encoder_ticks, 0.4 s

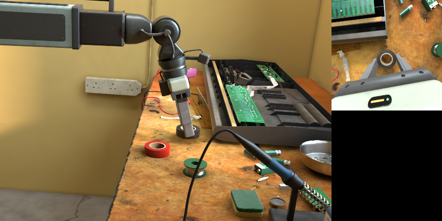R joints 37 80 0 -74 0, 584 -406 799, 22 -16 -96, -60 -80 -1, 61. Torso joints 545. Camera -146 -1089 1161, 66 69 -31, 74 -67 6
2474,80,2052,1207,2045,61,545

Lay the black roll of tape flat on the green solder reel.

2474,80,2052,1207,2045,51,552
